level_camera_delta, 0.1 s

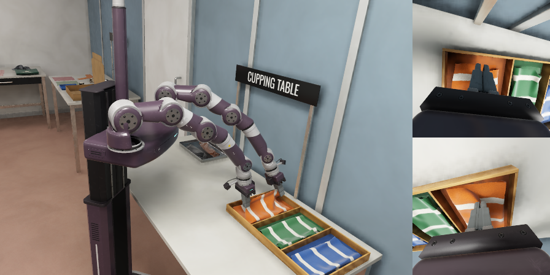R 236 815 1268, 17 98 7, -50 2 87, 2. L 427 815 1387, 44 90 -2, 45 -23 -86, 6. Base. Camera 885, 2 36 93, 100 -6 0

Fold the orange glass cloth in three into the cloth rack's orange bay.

R496505507500500501498 L497505507501500501496 B500500500
